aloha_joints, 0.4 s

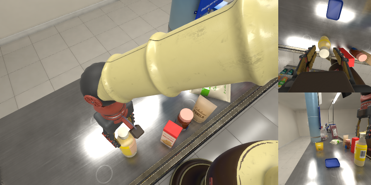R joints 9 7 28 93 0 52 22, 568 -85 248, -1 0 -100, -52 -86 1, 66. Torso joints 330. Camera 465 70 762, 13 -52 -84, -98 -18 -4
[0.158, 0.121, 0.496, 1.621, -0.003, 0.908, 0.386, 0.50, 0.330]

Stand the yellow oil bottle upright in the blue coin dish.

[0.157, 0.124, 0.505, 1.626, -0.002, 0.885, 0.386, 0.43, 0.330]
